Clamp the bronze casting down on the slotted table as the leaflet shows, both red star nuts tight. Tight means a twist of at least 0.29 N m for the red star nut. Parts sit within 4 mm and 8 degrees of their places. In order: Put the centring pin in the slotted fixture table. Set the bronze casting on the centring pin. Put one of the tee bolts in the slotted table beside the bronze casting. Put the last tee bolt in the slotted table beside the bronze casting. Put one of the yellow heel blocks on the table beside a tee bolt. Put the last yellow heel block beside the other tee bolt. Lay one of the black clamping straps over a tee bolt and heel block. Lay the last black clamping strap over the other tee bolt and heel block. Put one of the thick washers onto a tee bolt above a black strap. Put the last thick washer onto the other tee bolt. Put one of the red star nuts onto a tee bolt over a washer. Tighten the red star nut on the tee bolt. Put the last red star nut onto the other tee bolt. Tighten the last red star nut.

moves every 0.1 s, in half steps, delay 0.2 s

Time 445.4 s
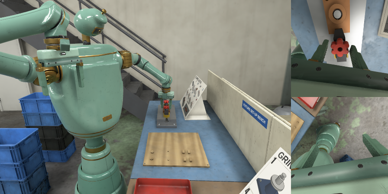C516 R433536403500600500435500424110e364500388 L534625597500600500594501466054e480533627

hold
hold
L498500499500502500460
L500500500500502500460
L500500500500500500460
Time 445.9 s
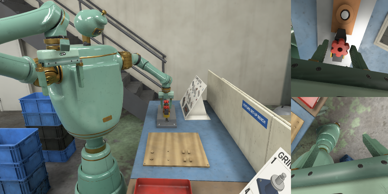C516 R433536403500600500435500424110e365500388 L534625597499600500599501483054e480533627

L498500499500500500490
L498500499500504500490
L500500500500520500490
L499500502500540500500
L499500502500570500500e497504501
